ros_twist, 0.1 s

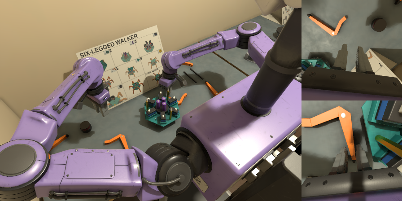R 452 -51 17, -6 15 -99, -34 93 16, 24. L 440 280 151, 0 1 -100, 95 33 0, 24. Base. Camera -47 360 745, 54 -35 -77, -56 -83 -2

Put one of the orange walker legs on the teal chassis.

right_twist: {linear: {x: 0.004, y: 0.001, z: -0.001}, angular: {x: 0.00, y: 0.00, z: 0.00}}
right_gripper: {position: 0.006}
left_twist: {linear: {x: 0.000, y: 0.000, z: 0.000}, angular: {x: 0.00, y: 0.00, z: 0.00}}
left_gripper: {position: 0.024}
cmd_vel: {linear: {x: 0.000, y: 0.000}, angular: {z: 0.00}}
